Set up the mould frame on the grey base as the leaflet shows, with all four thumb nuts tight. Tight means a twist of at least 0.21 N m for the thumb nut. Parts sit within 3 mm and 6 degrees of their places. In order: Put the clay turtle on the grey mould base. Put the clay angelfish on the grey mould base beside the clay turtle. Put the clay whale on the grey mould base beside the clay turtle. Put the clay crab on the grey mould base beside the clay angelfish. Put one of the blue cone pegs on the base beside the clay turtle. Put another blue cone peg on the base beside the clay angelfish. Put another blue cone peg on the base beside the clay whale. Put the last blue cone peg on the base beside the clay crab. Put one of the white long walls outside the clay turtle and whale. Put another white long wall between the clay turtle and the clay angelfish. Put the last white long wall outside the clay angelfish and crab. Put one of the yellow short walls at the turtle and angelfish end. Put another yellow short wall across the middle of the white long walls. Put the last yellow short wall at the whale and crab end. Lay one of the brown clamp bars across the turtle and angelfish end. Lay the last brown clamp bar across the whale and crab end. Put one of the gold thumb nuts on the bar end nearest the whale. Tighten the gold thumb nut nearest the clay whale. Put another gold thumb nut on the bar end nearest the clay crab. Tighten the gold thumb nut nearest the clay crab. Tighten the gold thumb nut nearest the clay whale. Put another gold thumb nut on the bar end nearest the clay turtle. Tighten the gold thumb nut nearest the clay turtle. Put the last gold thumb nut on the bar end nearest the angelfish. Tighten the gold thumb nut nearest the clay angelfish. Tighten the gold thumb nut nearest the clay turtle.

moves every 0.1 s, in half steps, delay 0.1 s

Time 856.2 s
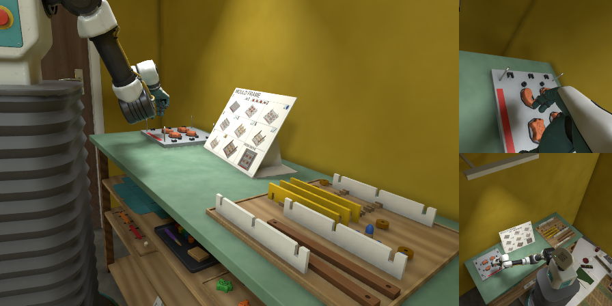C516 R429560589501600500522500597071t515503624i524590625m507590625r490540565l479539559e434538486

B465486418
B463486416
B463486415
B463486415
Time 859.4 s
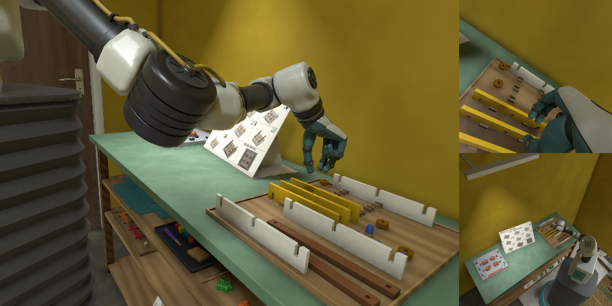C516 R561560420500600500589500546021t516529624i524564625m507565625r490540565l479539559e482513351

R575504423500506500500t500503500i500499500m500498500l500500501
R573514423500506500500t499498501i500502501m500501501
R569528428500506500500m500501500
R559552438500506500500i500501500
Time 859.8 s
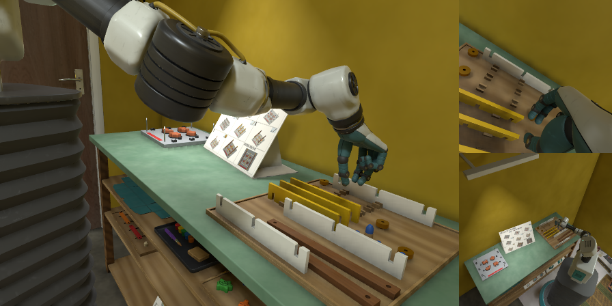C516 R574562406500600500590500543023t515528624i524566626m507566625r490540566l479539560e486507349

R543572454
R524576474500502498500
R509562490
R500538500
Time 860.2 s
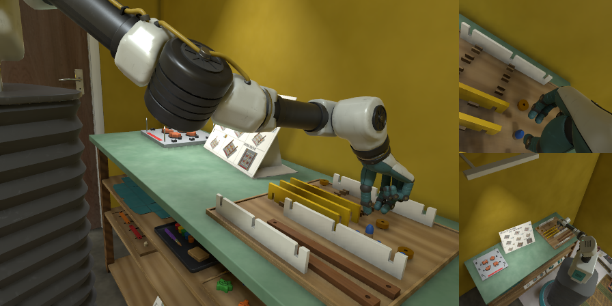C516 R581575399500600500591500541023t515527624i524566625m507566625r490540566l479539560e485513359

hold
R496502503
hold
hold
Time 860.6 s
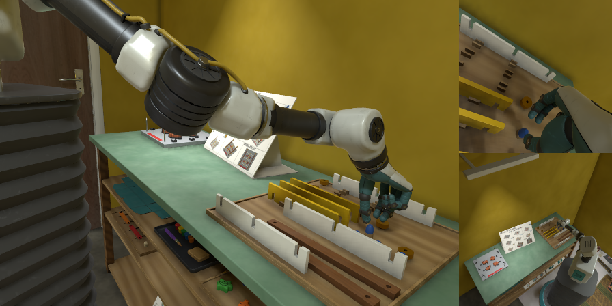C516 R581577400500600500591500541023t515527624i524566625m507566625r490540566l479539560e485514360

R494516499500502500500
R491532497
R491538497
R496528499
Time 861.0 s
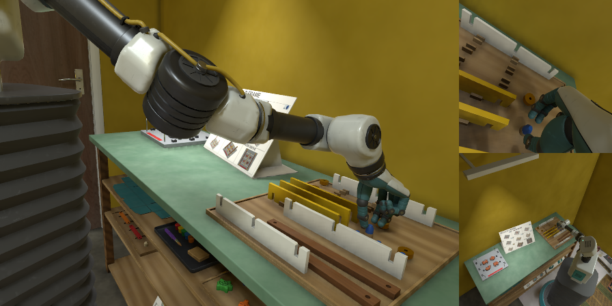C516 R580582399500600500592500540023t515527624i524566625m507566625r490540566l479539560e484516362

R498516500
R498506500
hold
hold
hold
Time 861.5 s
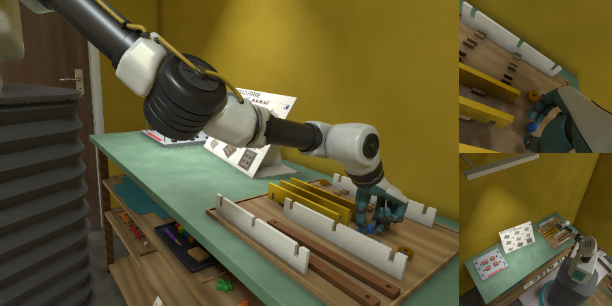C516 R580584399500600500592500540023t515527624i524566625m507566625r490540566l479539560e484516363

Rt500505500i500495500m500496500
hold
Rt500505500i500495500m500496500
Rt500505500i500495500m500495500
Rt500504500i500495500
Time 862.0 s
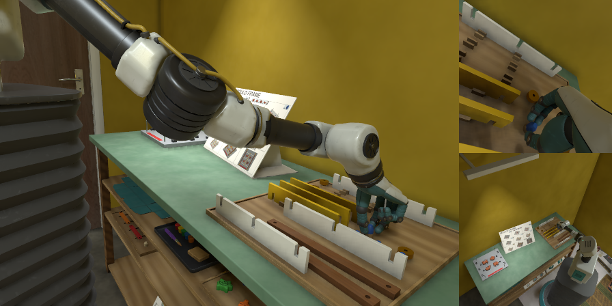C516 R580584399500600500592500540012t515533625i524560626m507561625r490540566l479539560e484516363

Rt500502500i500495500m500495500
Rt500499500i500499500m500495500
Rt501506498i499497499m500499499l500500499
Rt501512496i499496498m499498498r500500498l500500498
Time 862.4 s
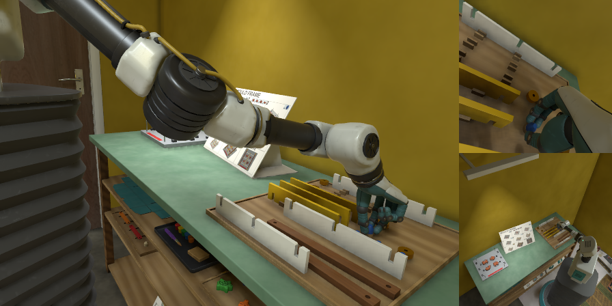C516 R580584399500600500592500540010t515533625i524558626m507558626r490540566l479539560e484516363

Rt501513496i499495498r500500497l501500497
Rm500496498
Ri499494498r500500497l501501497
R498486500r500500497
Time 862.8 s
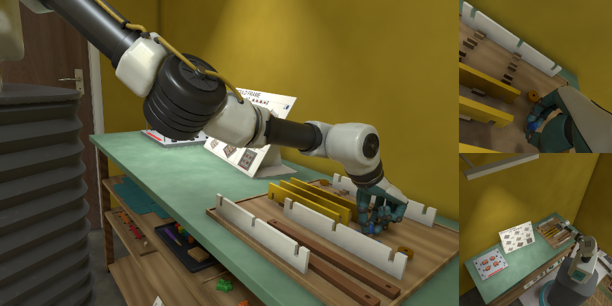C516 R580584399500600500592500540008t515535624i524558626m507559625r491540562l479540556e484516363

R498460500l500500498
R490438512500502500500m499495498r499500497l500500498
R473428535500506500500l500500498
R455442560500510500500r500501497l500500498
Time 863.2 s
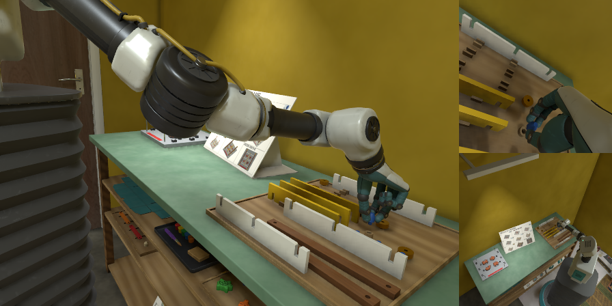C516 R578574402500600500592500539008t515535624i524558626m506558625r490540559l479540554e484513356

R442464578500514500500t502512497i498493498l500501498
R434486590500516502500t502514496m500494498r500501498
R432496594500516502500i498492497r499501499l500501499
R431500596500514500500m500494497l500501499
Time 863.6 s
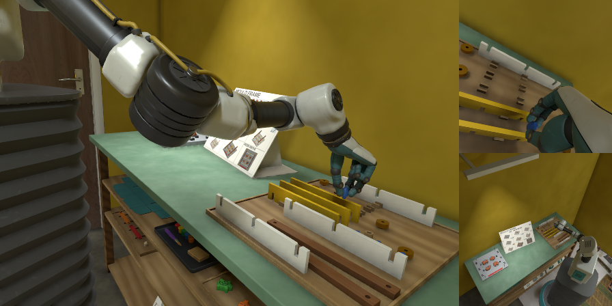C516 R564569421500600500596500528007t515536624i523558626m506558625r490541557l478541552e480520359

R432502594500514500500r500501499
R432500594500516500500
R432500594500516500500
R432502594500514500500
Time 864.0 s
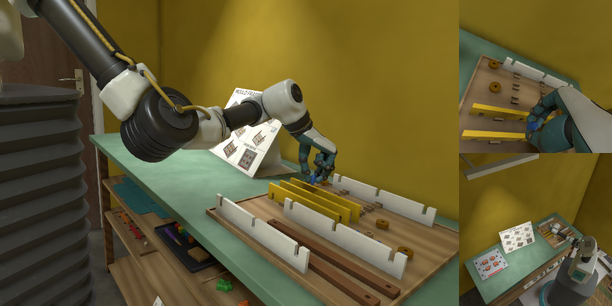C516 R551568439500600500599500517007t515536624i523558625m506558625r490542556l478542551e471531376

R430502594500514500500
R430502592500516500500
R430502594500516500500
R430502594498516500500
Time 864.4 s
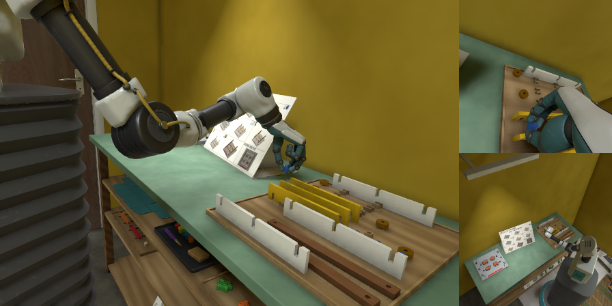C516 R537568458500600500600500507007t515536624i523558625m506558625r490542556l478542551e459536396

R432502592498514500500
R432502592500514500500
R432502592500516500500
R439500583500514500500
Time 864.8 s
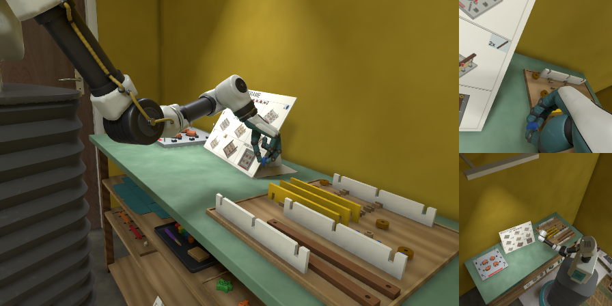C516 R525569474500600500600500497007t515536624i523558625m506558625r490542556l478542551e448533414

R450500565500510500500
R468500542500506500500
R485502519
hold
